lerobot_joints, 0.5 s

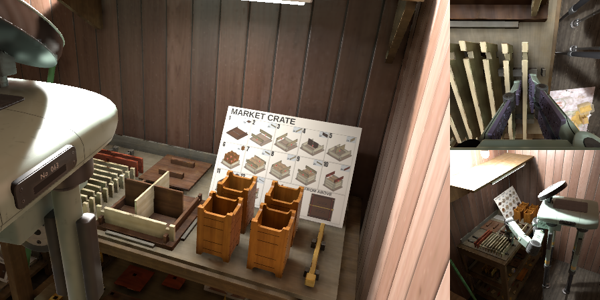R joints -101 102 68 142 65 93 55, 473 126 59, 0 0 -100, -99 15 0, 14. Torso joints 602. Base. Camera -379 -470 663, 90 15 -41, 19 -98 6
{"j1.pos": -101.4, "j2.pos": 102.2, "j3.pos": 68.2, "j4.pos": 141.6, "j5.pos": 65.4, "j6.pos": 93.2, "j7.pos": 55.4, "grip.pos": 11, "t1.pos": 601.8, "forward.pos": 0.0, "left.pos": 0.0, "turn_left.pos": 0.0}

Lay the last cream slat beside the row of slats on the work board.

{"j1.pos": -101.4, "j2.pos": 102.8, "j3.pos": 66.5, "j4.pos": 140.8, "j5.pos": 63.8, "j6.pos": 94.0, "j7.pos": 55.6, "grip.pos": 15, "t1.pos": 601.8, "forward.pos": -0.2, "left.pos": -0.1, "turn_left.pos": 0.0}
